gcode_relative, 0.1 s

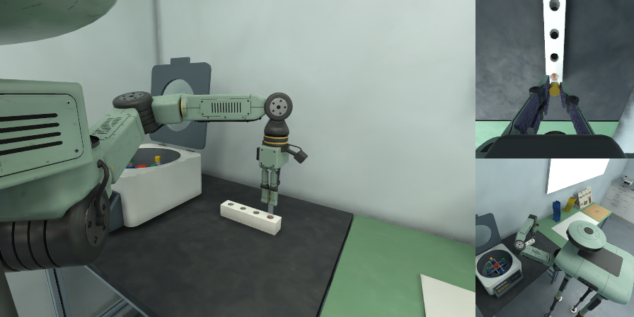R 664 -185 106, 0 0 -100, 98 -18 0, 18. Base. Camera 68 -323 385, 89 36 -27, 38 -92 2

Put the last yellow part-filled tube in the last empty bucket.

G91 G1 X0.1 Y0.0 Z12.5 A0.0 B0.0 C0.0 S0.4
